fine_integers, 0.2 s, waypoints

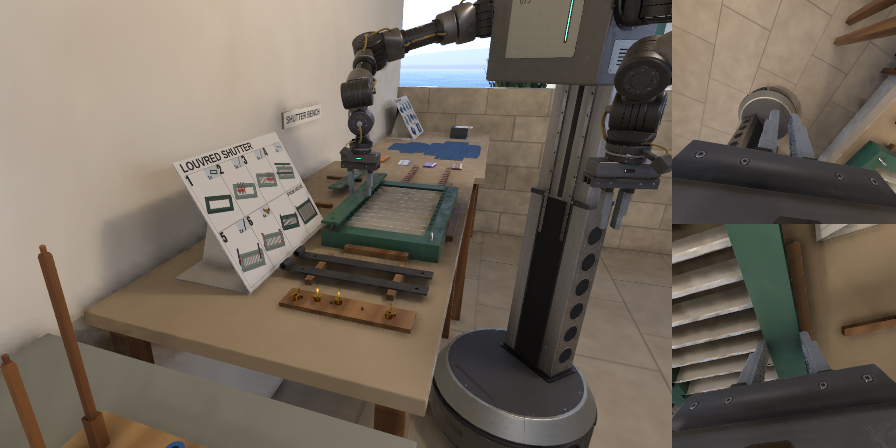R 522 -235 80, 0 0 -100, 71 -70 0, 44. L 302 380 159, 0 0 -100, 84 -54 0, 15. Base. Camera 1086 835 446, -38 -85 -37, -91 41 0
52151,-23478,8009,28976,12084,-13,4407,30247,37987,15893,-27532,-15122,32,1498,0,0,0

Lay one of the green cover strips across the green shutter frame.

51821,-23751,7896,28996,12086,-33,3412,30238,37961,15911,-27531,-15122,29,1498,-4,0,2
